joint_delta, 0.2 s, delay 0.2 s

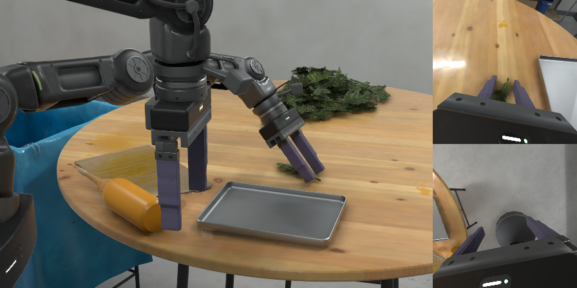R joints -48 32 -15 89 -9 71 38, 460 47 993, 0 0 -100, 0 -100 0, 110. L joints 62 70 19 20 12 65 -85, 553 703 767, 62 -18 -77, -27 -96 0, 44. Torso joints 506. Camera 719 -776 1402, -24 90 -36, 97 25 -2

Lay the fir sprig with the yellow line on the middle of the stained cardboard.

R500501500499500500500500 L499504500493499504501497
